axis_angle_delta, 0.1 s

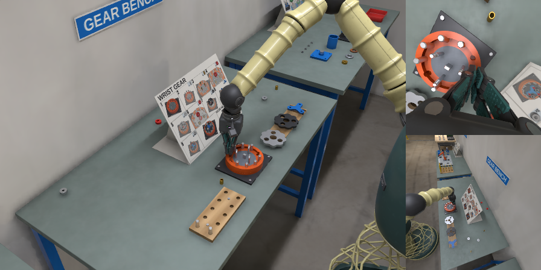R 721 -139 73, 0 0 -100, 100 -5 0, 3. Base. Camera 569 972 1019, 18 -76 -62, -98 -22 -1

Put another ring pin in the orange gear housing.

position: 0.0 0.1 -0.5; rotation: 0.25 -0.97 0.06 0.1; gripper: 0.0
base: 0.0 0.0 0.0
